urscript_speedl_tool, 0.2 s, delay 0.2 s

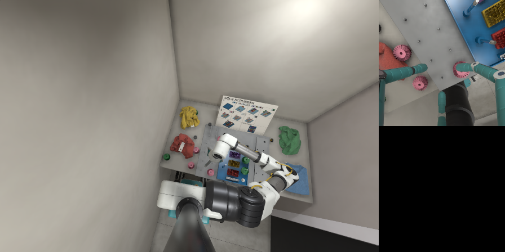R 144 1085 209, -7 100 1, 29 3 -96, 63, tips 0 -38 200, 33 18 200, -33 19 200. Base. Camera 2031, 0 92 40, 100 1 0

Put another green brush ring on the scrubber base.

speedl(in_tool([-0.167, -0.090, 0.030, 0.03, -0.03, 0.00]), a=5)
rq_move(164)
set_thumb([0.000, 0.000, 0.000])
set_index([0.000, 0.000, 0.000])
set_middle([0.000, 0.000, 0.000])
set_base([0.000, 0.000, 0.00])
